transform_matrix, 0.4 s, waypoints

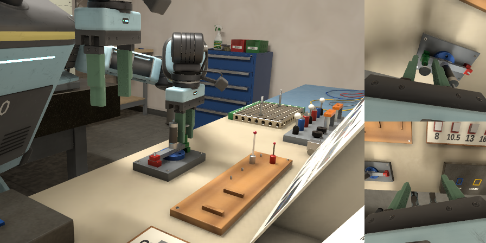R 440 -131 212, 0 0 -100, 0 -100 0, 70. L 468 169 61, 1 0 -100, -20 -98 0, 32. Camera 696 -588 310, -29 92 -26, 95 31 4
right matrix: 1.000 -0.004 0.003 0.440 -0.004 -1.000 0.003 -0.131 0.003 -0.003 -1.000 0.212; gripper: 0.070
left matrix: 0.981 -0.196 0.009 0.468 -0.196 -0.981 0.003 0.169 0.008 -0.004 -1.000 0.061; gripper: 0.032

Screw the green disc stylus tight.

left matrix: 0.818 0.576 0.009 0.468 0.576 -0.818 0.003 0.169 0.009 0.003 -1.000 0.061
